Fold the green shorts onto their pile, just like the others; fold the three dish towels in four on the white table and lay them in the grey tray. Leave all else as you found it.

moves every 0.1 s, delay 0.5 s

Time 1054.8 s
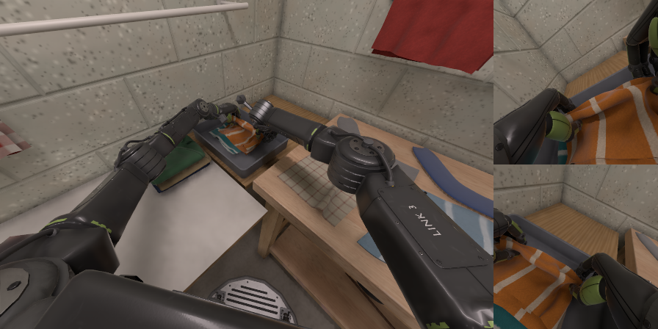C548 R515615393475596515565505575002t517543622i521561626m505560625r488553622l473556609e553559302 L489616421532591527444541428000t516458622i520442625m504443625r488448620l472447609e435578320 E512548

R505499501i500504500r500508500l500506500 L505497502502498500500t499512502i501494500m500493500r500491500l501490500
R505499501t499480501i500513500m499511500r500509500l500508500 L506497503502498501500t499520501i500484500m500486500r500485500l500487500
R506498502t500491501i500506500m500505500l500506500 L506497503502498501500t500507500i500495500m500496500r500495500l500494500
R506498503t500493500i500507500m500507500r500508500l500509500 L507496503502497501500t500510500i500491500m500491500r500490500l500489500
R506498503m500503500l500507500 L506496502502497501500
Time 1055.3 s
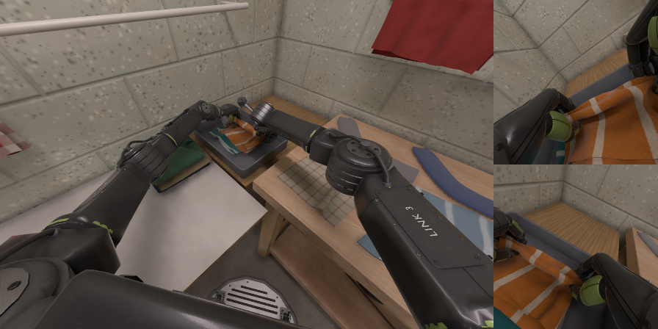C548 R516617394475596515566505575005t516540623i521560625m504560625r488558622l473559610e553560302 L490617421530591528444541428003t516459623i520442625m504442625r488443621l472442610e436578320 E512548

R506496502i500502500 L507494502502497500500
R508494502 L508493502503497500500
R508491502 L508491502503497500500e505493502
R507491501m500501500r500501500 L507489501502498501500i500499500
R506489500 L504487500501498501500
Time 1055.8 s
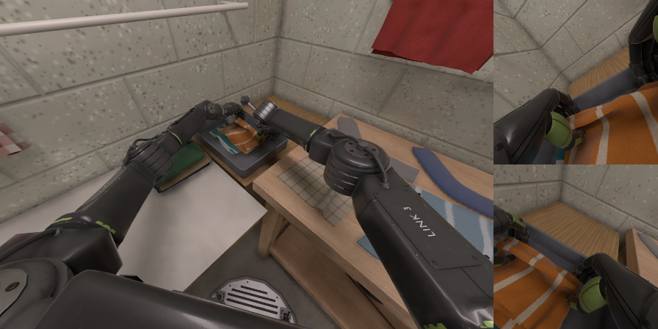C548 R518618396475596515565505575033t515522624i521570625m504570625r488569622l473571610e552561302 L493616424528591532446542427033t515477624i521429625m504429625r487429621l472428610e439577321 E512548

R505486499t500498500i500502500m500503500r500502500l500501500 L503486498t500501500i500499500m500499500r500499500l500499500
R504482499 L502482498500499500500
R502479498501499500500t500498500i500502500m500503500r500502500l500502500 L503480497t500502500i500499500m500498500r500498500l500498500
R503478496500498500500m500501500 L502479496499499501500i500499500m500499500
R504476494500498500500t501497500i500503500m500502500r500503500l500503500 L501477494499499502500t500502500i500498500m500498500r500498500l500498500
